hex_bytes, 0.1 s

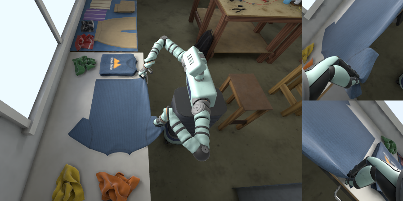R -3 1081 920, 26 96 2, -96 26 -7, 0, tips 13 29 105, 18 40 105, 4 42 106. L 131 1045 444, 34 94 2, 94 -34 6, 0, tips 11 -30 105, 18 -37 104, 3 -39 105. Base. Camera 1932, 5 85 53, 100 -6 0

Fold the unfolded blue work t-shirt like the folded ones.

8028097DF80F7FF801FFF8008008008008008008008008007FD7E779A80D800800FFF800800800800800800800800800800800800
